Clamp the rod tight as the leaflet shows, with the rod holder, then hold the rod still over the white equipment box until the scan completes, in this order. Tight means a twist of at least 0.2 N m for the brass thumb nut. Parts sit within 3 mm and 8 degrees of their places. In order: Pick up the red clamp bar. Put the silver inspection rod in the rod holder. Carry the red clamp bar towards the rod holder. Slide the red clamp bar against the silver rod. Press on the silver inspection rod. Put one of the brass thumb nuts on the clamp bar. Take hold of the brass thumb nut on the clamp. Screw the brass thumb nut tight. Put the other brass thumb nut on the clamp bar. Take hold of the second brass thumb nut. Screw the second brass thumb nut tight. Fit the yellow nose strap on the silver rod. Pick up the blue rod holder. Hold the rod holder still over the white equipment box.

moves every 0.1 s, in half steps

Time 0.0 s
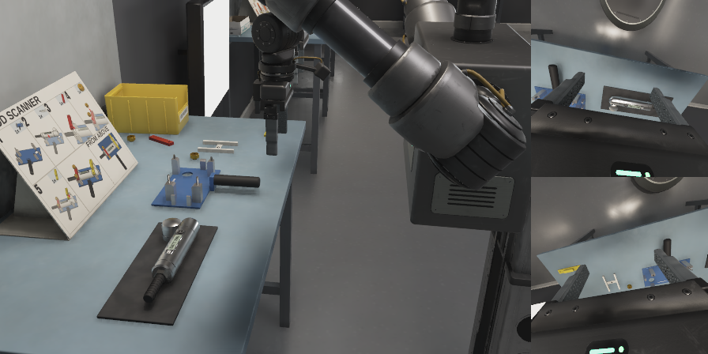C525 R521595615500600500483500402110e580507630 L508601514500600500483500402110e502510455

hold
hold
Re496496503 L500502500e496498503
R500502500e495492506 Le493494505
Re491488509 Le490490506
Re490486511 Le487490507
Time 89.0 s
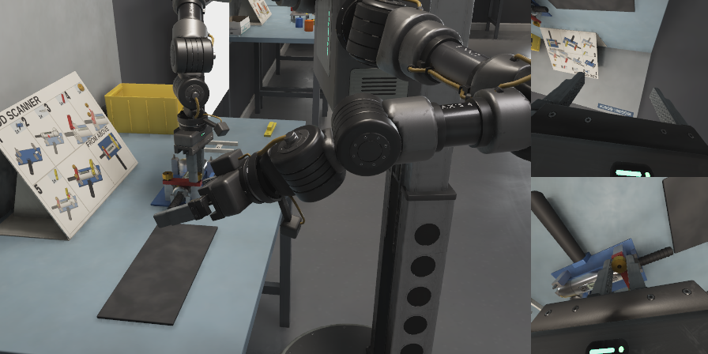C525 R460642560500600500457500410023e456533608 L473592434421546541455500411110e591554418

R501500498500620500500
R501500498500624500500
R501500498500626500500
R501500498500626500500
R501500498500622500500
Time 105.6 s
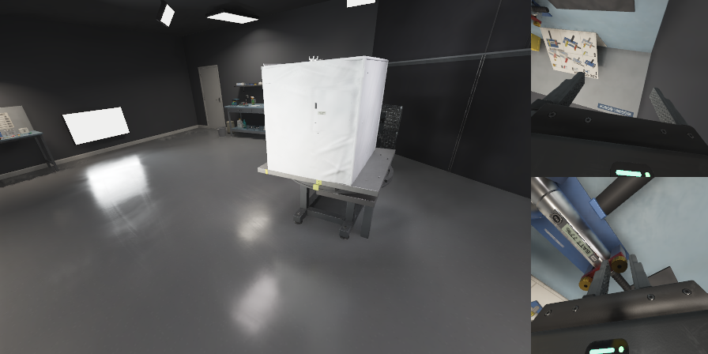C524 R405671012500600500576500565032e353576029 L524621000429546446561500421110e589582069

R500498500500378500500
R500498500500378500500
R500498502500378500500
R498500500500380500500e516468498
R498500500500380500500e518466499
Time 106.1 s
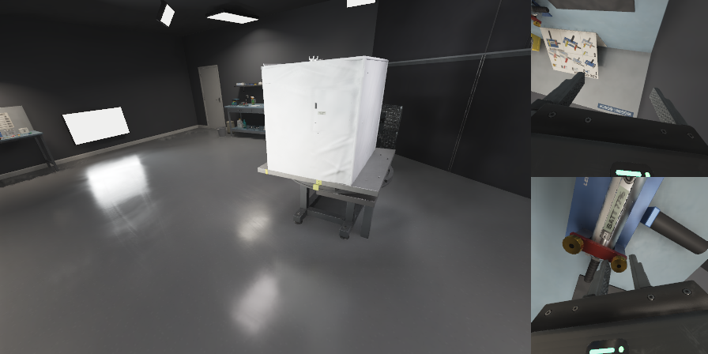C524 R404671012500600500481500598032e356569029 L524621000429546446561500421110e589583069

R500500500500378500500e520466499
R500500500500380500500e520470499
R500500500500380500500e508486500
R500498500500378500500e502494500
R500500502500380500500e496506500
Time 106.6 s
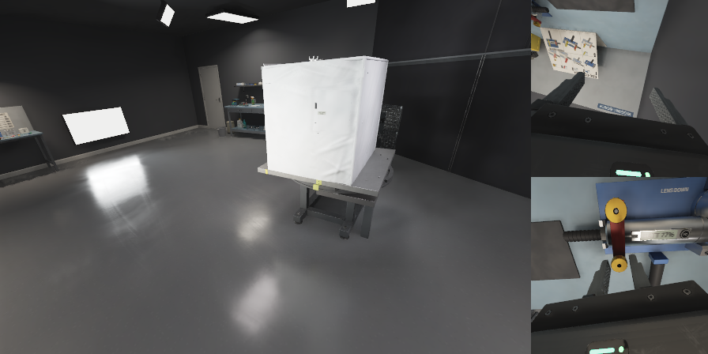C524 R405671012500600500405500531032e360563029 L524621000429546446561500421110e589582069

R500498500500380500500e500496500
R500502500500378498500e498504500
R500500500500376500500e502496500 Le500508502
R500500500500378500500e498502500
R500500502500378500500e500500500
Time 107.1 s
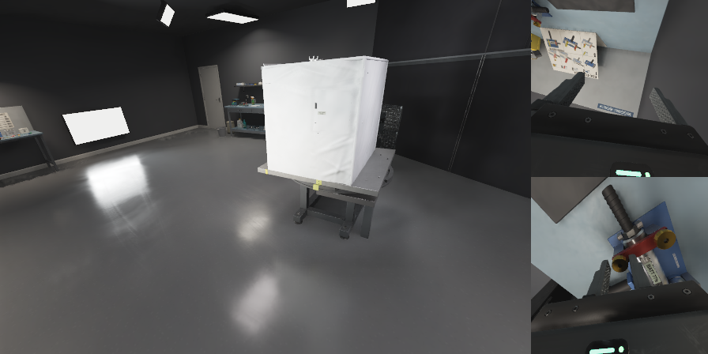C524 R405671012500600500426500433032e360563029 L524621000429546446561500421110e589583069

R500498500500380498500e498502500
R500500500500378500500e500498500
R498500500500380500500e500502500
R500500502500378500500e504496500
R500498502500378500500e500498500
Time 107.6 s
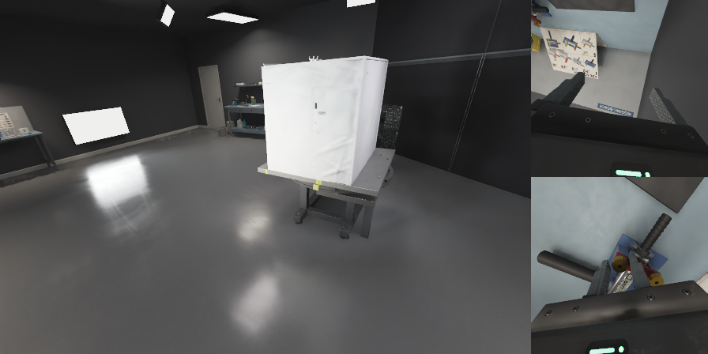C524 R405671012500600500523500403032e360563029 L524621000429546446561500421110e589582069

R500498500500378500500e506492500
R498500500500380500500e514482500
R498500500500404500468
R500498502500450500500
hold
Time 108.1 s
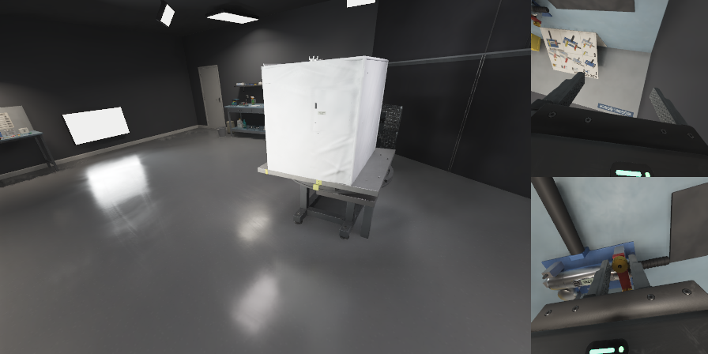C524 R405671012500600500583500444025e362559029 L524621000429546446561500421110e589582069

R500500500500498500500
hold
hold
R498500500500528500500
R500500500500574500500
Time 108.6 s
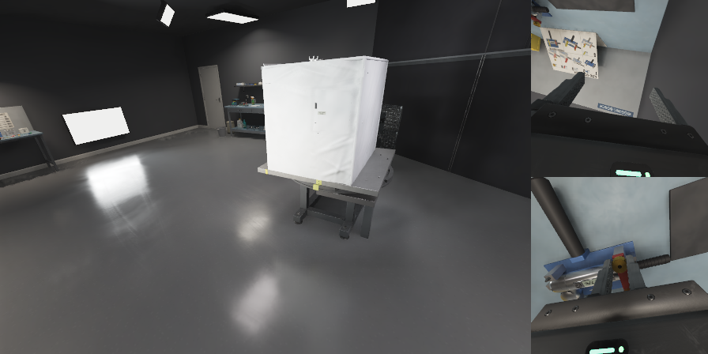C524 R405671012500600500576500434023e362560029 L524621000429546446561500421110e589582069

R500500500500612500500
R498500500500626500500
R498500500500628500500
R498500502500630500500
R498500502500628498500
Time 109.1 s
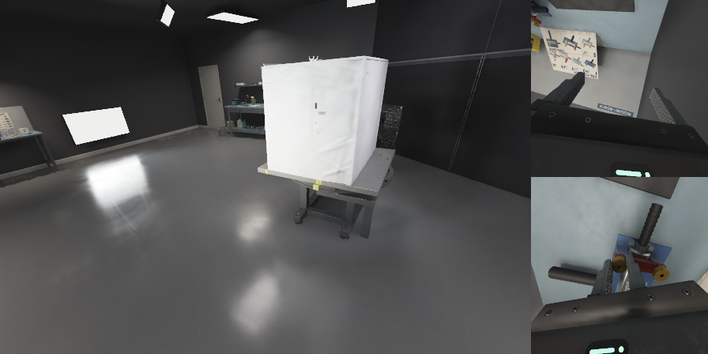C524 R405671012500600500477500403023e357568029 L524622000429546446561500421110e589582069

R498500504500628498500e480528503
R498500504500628500500e486528502
R498500502500628500500e488530502
R498500502500630500500e488528504
R498500502500630500500e490526504
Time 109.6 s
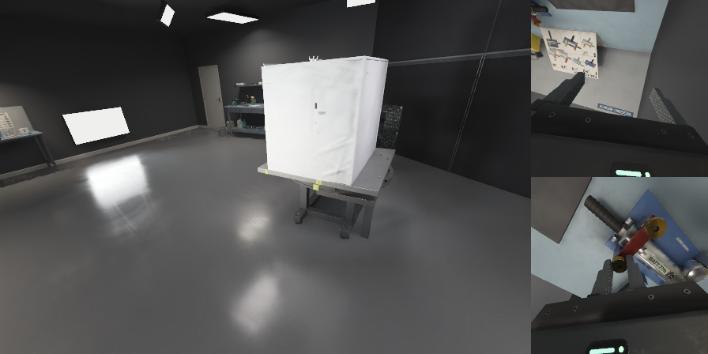C524 R405671012500600499402500478023e353575029 L524621000429546446561500421110e589583069

R498500502500628500500e500508500
R500500502500628500500e500506500
R500498502500628500500e502494498 Le500504502
R502498502500628500500e500504500
R502498502500628500500e504494500
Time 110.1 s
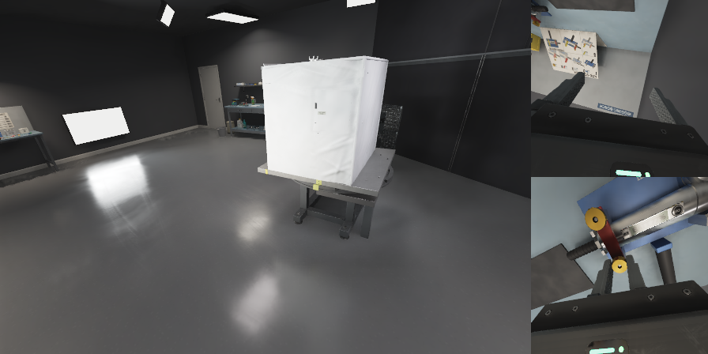C524 R404671012499600500438500578023e353577030 L524621000429546446561500421110e589583069

R504498500500630500500e502500502 Le500498500
R504498500500628500500e506492498
R504498500500630500500e500504500
R504498498500630500500e502496500 L502498500
R502500500500632500500e498500502
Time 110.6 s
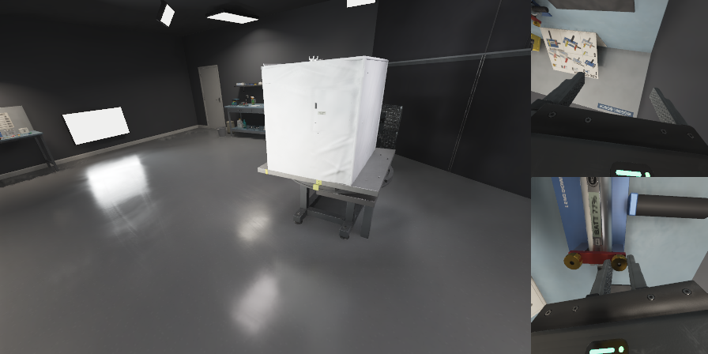C524 R405671012499600500542500591025e353577029 L524621000429546446561500421110e589583069

R500500500500604500500e500504500
R498500502500556500500 L498500500
hold
R498500502500504500500
hold
R498500502500502500514
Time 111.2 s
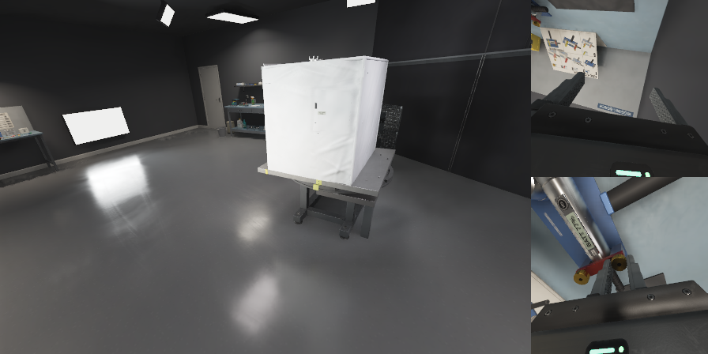C524 R405671012499600500571500570024e353577029 L524621000429546446561500421110e589583069

R498500502500502500508
hold
hold
R500496500
R500482500e502474498
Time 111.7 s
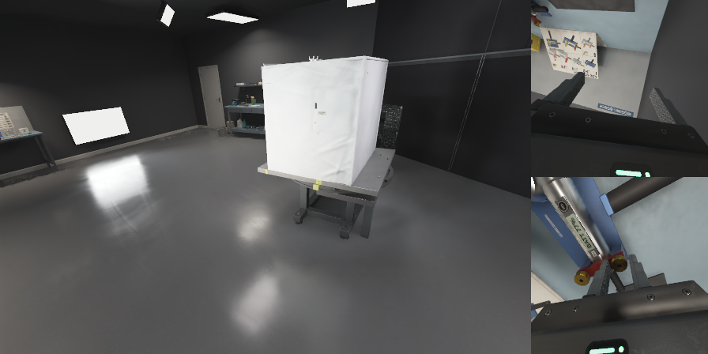C524 R405671012499600500572500570032e353577029 L524621000429546446561500421110e589583069

R498466502e500452498
R482452509e482446505
R459450519500498500506e458452513
R425470534500496500500e425470524
R399492543500494500500
